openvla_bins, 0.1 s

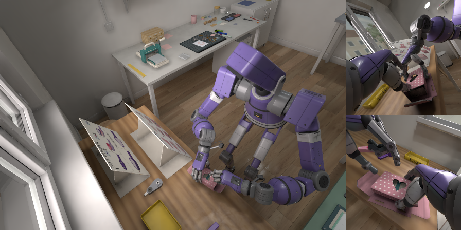R 168 325 1015, 24 83 50, -65 52 -56, 62, tips 15 9 124, 21 86 125, 4 86 125, -13 86 121. L 214 314 937, -49 34 80, 73 66 17, 33, tips 15 -14 125, 15 -80 126, 6 -44 75, -10 -40 66. Base. Camera 1001, -9 -68 -73

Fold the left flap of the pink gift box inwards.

128 128 128 128 128 128 126 128 128 128 128 128 128 128 128 128 128 128 128 133 132 126 122 137 120 90 128 128 128 128 128 128 128 128 128 128 128 128 128 128 128
